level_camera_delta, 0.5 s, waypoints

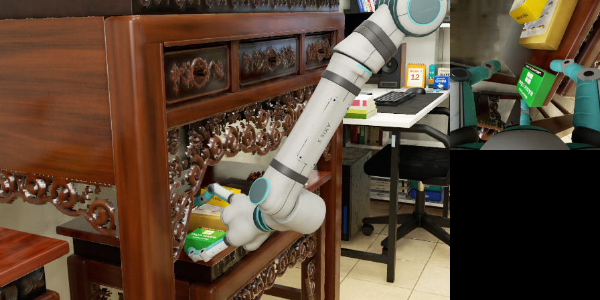R -50 469 1257, -65 38 66, 26 93 -27, 113, tips 0 -65 178, 58 34 178, -58 33 179. Camera 515, -1 22 98, 100 3 0

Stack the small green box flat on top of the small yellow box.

R522496482502488488499t500500500i499500500m499500500
